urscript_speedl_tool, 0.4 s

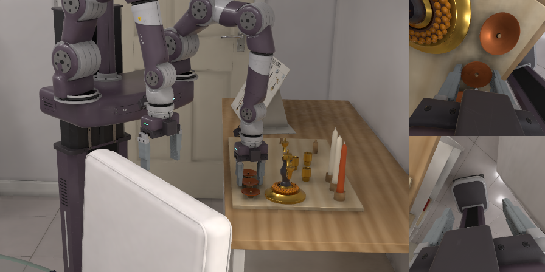R -105 555 1459, 0 100 0, -70 0 -71, 94. L 152 717 1714, 0 100 0, -97 -1 -24, 55. Base. Camera 751, 1 32 95, 100 -2 0

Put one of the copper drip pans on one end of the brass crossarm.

speedl(in_tool([0.000, 0.000, 0.000, 0.00, 0.00, 0.00]), a=5) # right
rq_move(0) # right
speedl(in_tool([0.000, 0.000, -0.018, 0.00, 0.00, 0.00]), a=5) # left
rq_move(132) # left
set_base([0.000, 0.000, 0.000])
